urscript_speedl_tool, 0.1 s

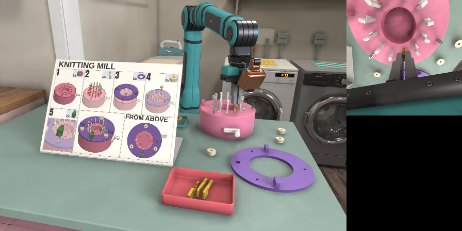R 221 271 875, 0 100 0, 95 0 33, 5. Camera 399, 0 35 94, 100 -1 0

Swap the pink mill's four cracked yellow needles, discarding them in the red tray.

speedl(in_tool([-0.002, 0.006, -0.068, 0.00, 0.00, 0.00]), a=5)
rq_move(255)
